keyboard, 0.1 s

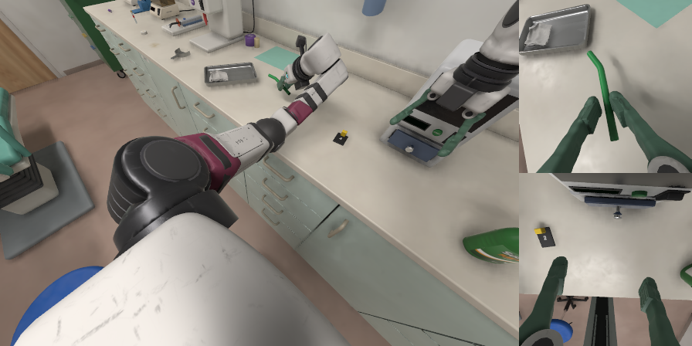R 360 278 285, 0 100 0, 54 0 -84, 100. L 89 354 608, -31 73 61, 91 4 42, 14. Camera 424, 0 84 54, 100 0 0

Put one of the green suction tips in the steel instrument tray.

L> a12 r1 w11 e4 j1 x1
